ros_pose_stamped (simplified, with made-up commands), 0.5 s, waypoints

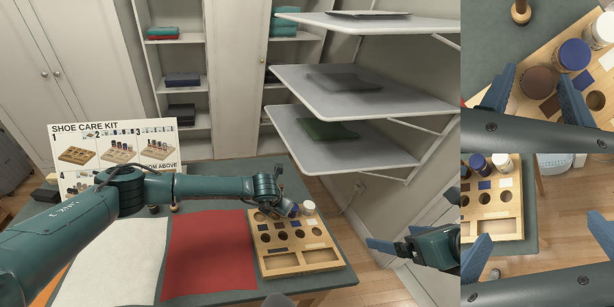R 422 -294 1015, 55 27 -79, 45 -89 0, 110. L 535 -46 907, 45 -25 -86, -49 -87 0, 49. Base. Head 12 38. Camera 114 18 1437, 77 16 -62, 21 -98 0
right_pose: {position: {x: 0.4220, y: -0.2936, z: 1.0147}, orientation: {x: -0.920, y: -0.217, z: -0.316, w: 0.075}}
right_gripper: {position: 0.1100}
left_pose: {position: {x: 0.5352, y: -0.0461, z: 0.9074}, orientation: {x: 0.932, y: -0.241, z: 0.260, w: 0.069}}
left_gripper: {position: 0.0488}
base: {forward: 0.0000, left: 0.0000, turn_left: 0.000}
head: {pan: 0.209, tilt: 0.663}

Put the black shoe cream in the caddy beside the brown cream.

right_pose: {position: {x: 0.4220, y: -0.2936, z: 1.0148}, orientation: {x: -0.920, y: -0.217, z: -0.316, w: 0.075}}
left_pose: {position: {x: 0.5193, y: 0.0189, z: 0.9492}, orientation: {x: 0.950, y: -0.176, z: 0.254, w: 0.054}}
left_gripper: {position: 0.0528}
base: {forward: 0.0002, left: 0.0001, turn_left: 0.000}
